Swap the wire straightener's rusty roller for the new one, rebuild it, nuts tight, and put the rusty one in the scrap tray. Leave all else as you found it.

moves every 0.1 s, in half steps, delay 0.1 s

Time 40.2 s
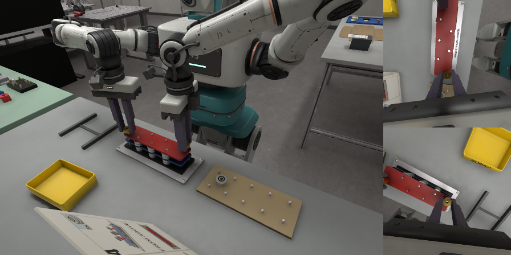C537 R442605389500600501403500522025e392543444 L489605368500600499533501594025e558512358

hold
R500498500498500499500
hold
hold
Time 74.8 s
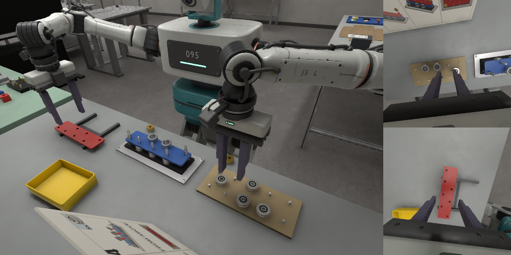C537 R391601406500600500555500583072e384540480 L515602341501600500417501555036e591545346

L422500566
L422500566
L422500566e415476494
L422500566e413474499
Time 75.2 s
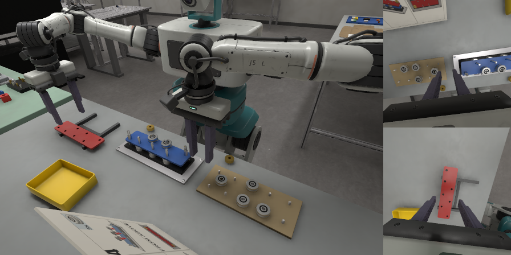C537 R391601406500600500555500583072e384540480 L496602357501600500417501555036e569538342

L422500566e409478504
L422500566e408484508
L422500566e408488514
L422500566e407488523
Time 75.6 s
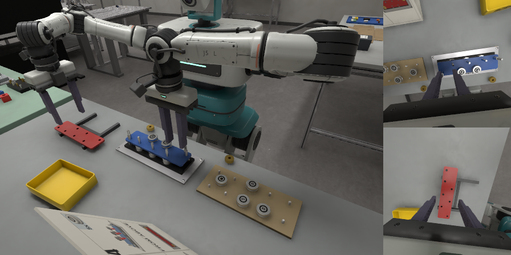C537 R391601406500600500555500583072e384540480 L478602372501600500417501555036e548534344

L422500564e412488528
L428500560
L449508543
L470514525
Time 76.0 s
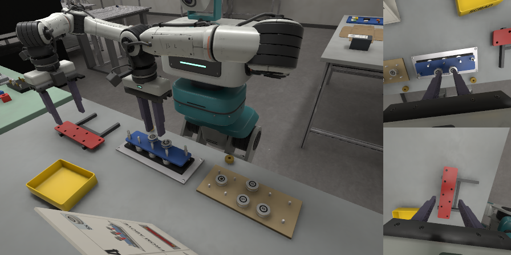C537 R391601406500600500555500583072e384540480 L464603384501600500417501555036e530533350

L486510510
hold
L500500500
hold
L500502500
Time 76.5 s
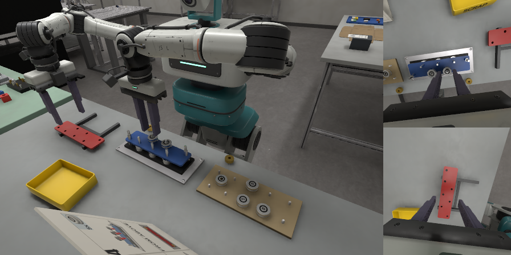C537 R391601406500600500555500583072e384540480 L462604386500600500417500555036e528533351

L500518500
L502536501
L500538500
L500532500e496508499
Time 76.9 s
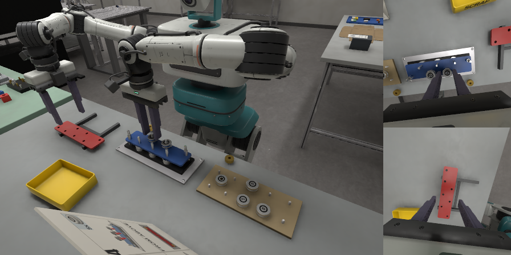C537 R391601406500600500555500583072e384540480 L462610386500600501417500555036e528536350

L500518500
hold
hold
L500500500500500500464
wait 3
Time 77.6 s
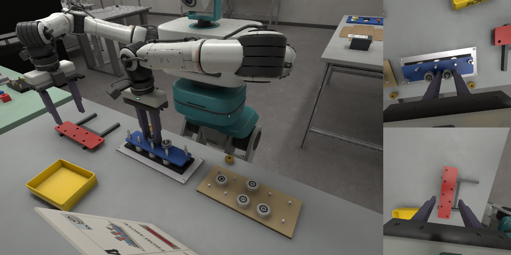C537 R391601406500600500555500583072e384540480 L462613386500600500417500555036e528537350

hold
hold
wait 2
L500478500
L505456498
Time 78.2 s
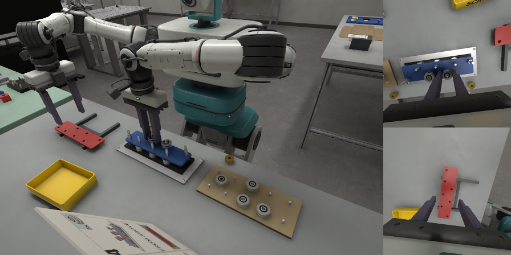C537 R391601406500600500555500583072e384540480 L462612386500600500417500555031e528536350

L524448487
L549456470
L571474455e576488478
L584490447e592500473
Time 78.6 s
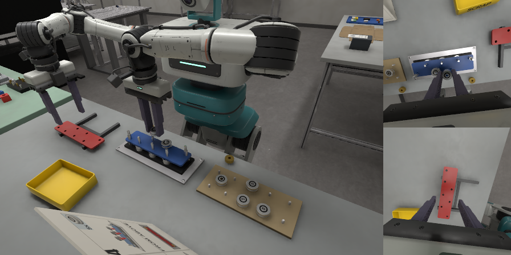C537 R391601406500600500555500583072e384540480 L467603383500600500417500555031e534533349

L591498445e600510476
L591500445e602516481
L592500443e603516490
L592500443e605520497
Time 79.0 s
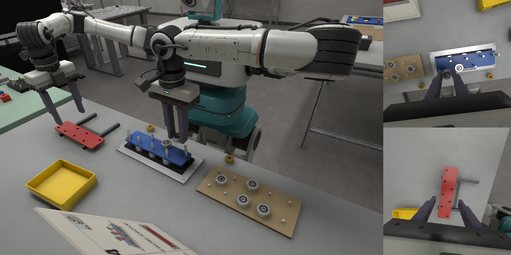C537 R391601406500600500555500583072e384540480 L486602371499600501417499555031e556535343

L592500443e602524504
L590500443e600526512
L592500443e597528519
L591500445e595532525
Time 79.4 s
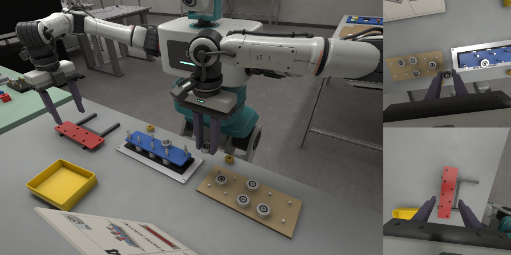C537 R391601406500600500555500583072e384540480 L508602357500600501417499555031e585542345

L589500444e585532530
L590500443e581534535
L593500441e575534539
L589508444
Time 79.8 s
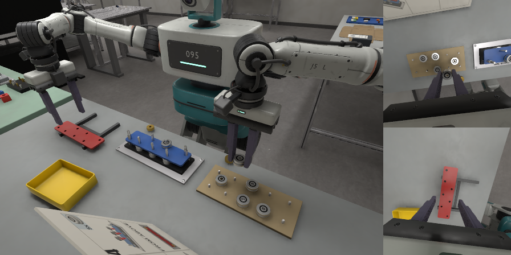C537 R391602406500600500555500583072e384540480 L528602345500600501417499555031e604549353

L570536457
L547564470
L523564483
L508550494
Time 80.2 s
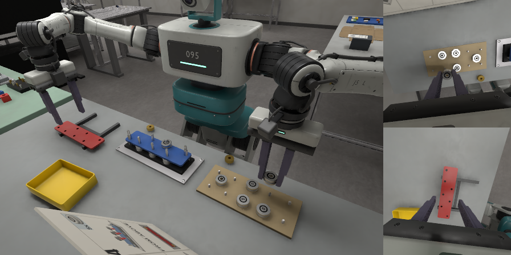C537 R391601406500600500555500583072e384540480 L542611337500600501417500555031e613557359

L500534500
L498524499
L500520500
L500518500
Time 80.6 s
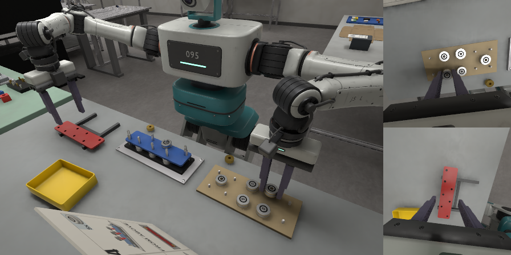C537 R391601406500600500555500583072e384540480 L542619336501600501417500555031e613558359

L500510500
hold
hold
L500500500500500500514
L500500500500500500505
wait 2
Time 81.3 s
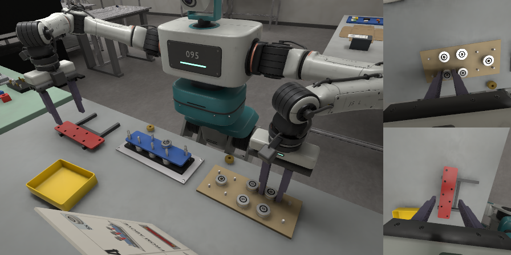C537 R391601406500600500555500583072e384540480 L542621336500600501417500555031e613558359

hold
hold
L500496500
L500478500
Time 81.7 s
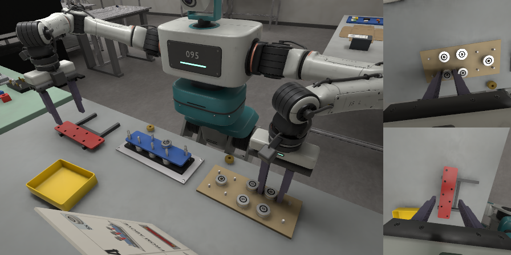C537 R391601406500600500555500583072e384540480 L542620336500600501417500555036e613558359

L497454501
L485430507
L469418515e471464479
L443438529e454456469
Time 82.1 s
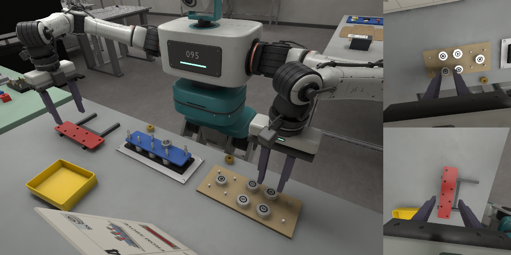C537 R391601406500600500555500583072e384540480 L540609337500600500417500555036e612556358

L420468542
L407490548
L404498551
L404500551e410464466
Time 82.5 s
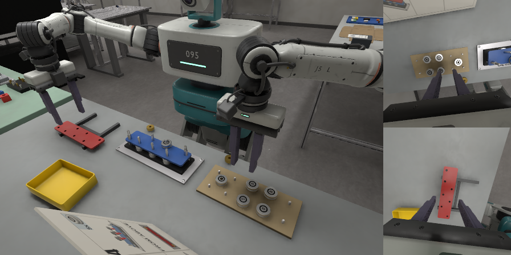C537 R391601406500600500555500583072e384540480 L520602348501600500417501555036e594546348

L402500550e406462473
L402500550
L404502549
L404502549
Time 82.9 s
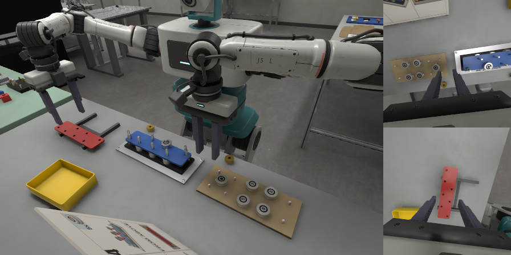C537 R391601406500600500555500583072e384540480 L501602357501600500417501555036e577540343

L402500548e396476502
L402500548
L402500548
L404500549
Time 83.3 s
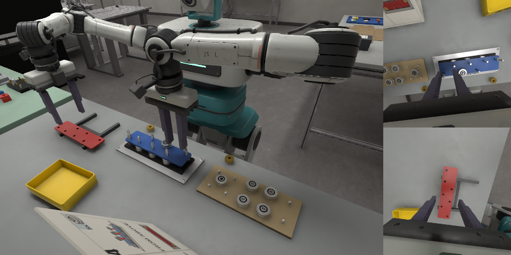C537 R391601406500600500555500583072e384540480 L477602370501600500416501555036e548535344

L404500549e400492531
L405500547e405492536
L410500545e412498539
L433508534e436504531
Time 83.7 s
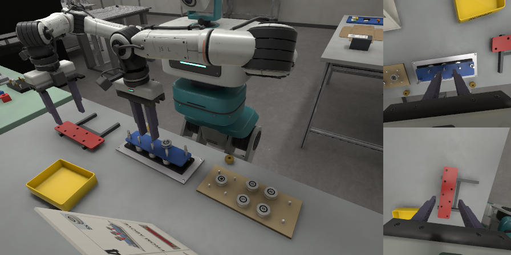C537 R391601406500600500555500583072e384540480 L457602380501600500417501555036e526534352

L457514519
L481510506
hold
hold
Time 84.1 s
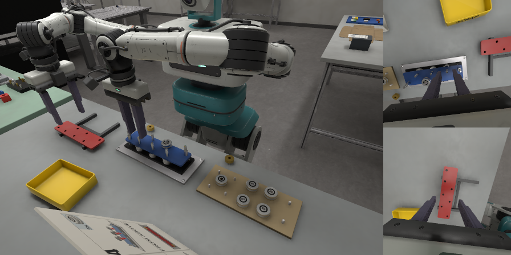C537 R391601406500600500555500583072e384540480 L452604383501600500417500555036e521535354

hold
L521500495
L548500489
L574500482e568492469
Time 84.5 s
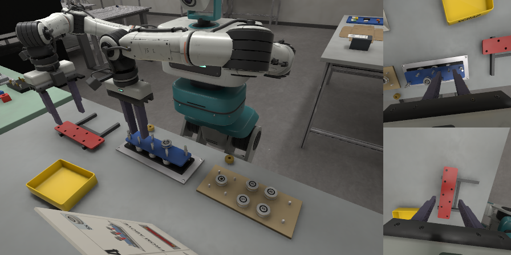C537 R391602406500600500555500583072e384540480 L455604382500600500417500555036e523535353

L588500480e581492467
L578500483e571498474
L555498488e550500484
L528500493
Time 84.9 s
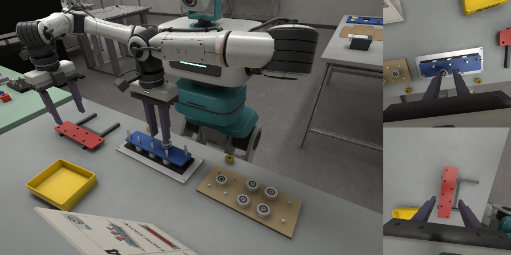C537 R391601406500600500555500583072e384540480 L472604378499600500416499555036e541534346

L509500499
hold
hold
hold
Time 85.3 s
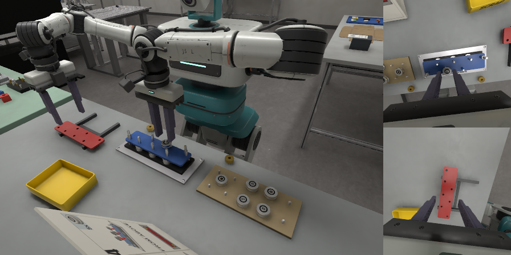C537 R391601406500600500555500583072e384540480 L474604378500600500417500555036e542534346

L500518500
L500536500
L500540500
L500532500
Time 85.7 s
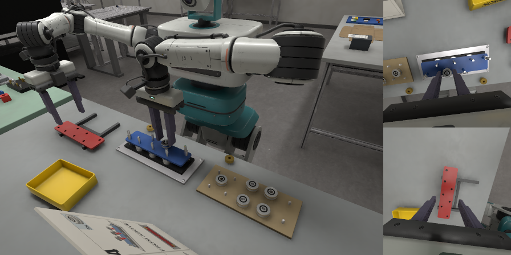C537 R391601406500600500555500583072e384540480 L474610378500600500417500555036e541537345

L500518500
hold
hold
L500500500500500500464
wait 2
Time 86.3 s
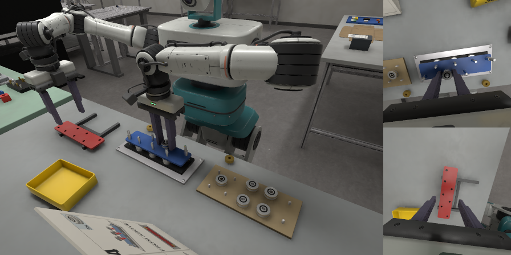C537 R391601406500600500555500583072e384540480 L474613378500600500417500555036e540538344

hold
hold
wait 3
R522500493 L500478500
R546500484 L503456497e508476507
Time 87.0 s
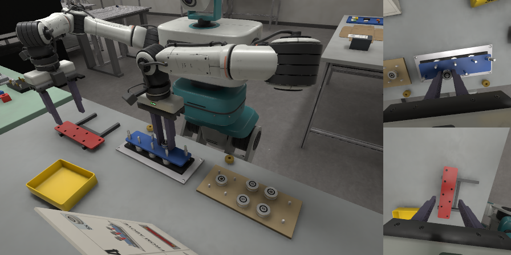C537 R391601406500600500555500583072e384540480 L474613378500600500417500555031e540538344

R571500474 L520448484e528474504
R590500468 L542454466e553484495
R602500464 L563474446e577500487
R602498462 L574492435e592512486
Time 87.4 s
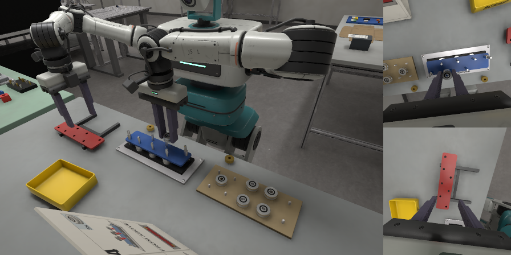C537 R408601400500600501555500583072e386535469 L479602373500600500417500555031e552534344

R602500462 L579500432e596518491
R602500464 L581500431e594520497
R602500464 L581498431e592522503
R602500464 L581500431e588526508
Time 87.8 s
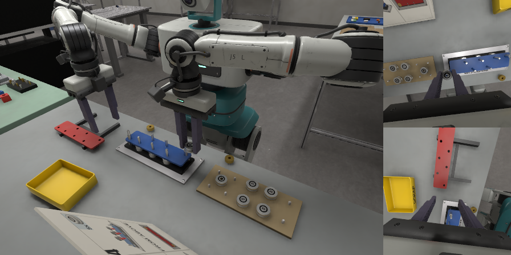C537 R430601392499600501555500583072e393530453 L497602358500600501417499555031e573539343

R602500464 L581500431e584524515
R600498463 L581500433
R599500465e559482434 L581498433
R595502465 L580500430
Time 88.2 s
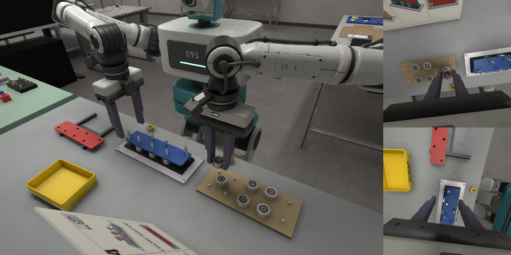C537 R450601385499600501555500583072e402527441 L513602345500600501417499555031e587544345

R568508475498500499500 L580500430
R541516485 L581500433
R517512493 L579500432e546518525
L576508434e542514525
